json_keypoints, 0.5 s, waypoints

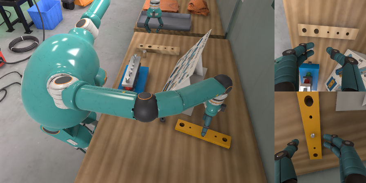R 654 -246 71, 2 3 -100, 43 90 4, 66, tips 0 -67 146, 12 16 147, -12 16 147. L 461 404 172, 0 0 -100, 98 -18 0, 32, tips 0 25 145, 12 -24 146, -12 -24 147. Base. Camera 342 -755 784, 1 70 -71, 100 -2 -1
{"right": {"points": [651.4, -250.0, 190.5, 635.6, -285.0, 68.9, 672.9, -207.6, 72.2], "thumb": [0.0, -66.9, 145.6], "index": [11.5, 16.2, 146.7], "middle": [-11.5, 16.3, 146.7]}, "left": {"points": [461.8, 404.1, 291.6, 486.9, 399.5, 171.5, 436.0, 408.9, 171.7], "thumb": [0.0, 24.9, 145.4], "index": [11.5, -23.7, 146.3], "middle": [-11.5, -24.2, 146.7]}, "base": [0.0, 0.0, 0.000]}

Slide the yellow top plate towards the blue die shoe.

{"right": {"points": [651.3, -251.3, 137.6, 635.4, -285.3, 15.8, 672.7, -208.1, 19.6], "thumb": [0.0, -67.0, 145.8], "index": [11.5, 16.0, 146.8], "middle": [-11.5, 16.1, 146.8]}, "left": {"points": [461.7, 404.3, 291.6, 486.8, 399.7, 171.5, 436.0, 409.1, 171.7], "thumb": [0.0, 25.4, 145.5], "index": [11.5, -23.5, 146.3], "middle": [-11.5, -24.3, 146.7]}, "base": [0.1, 0.1, 0.000]}
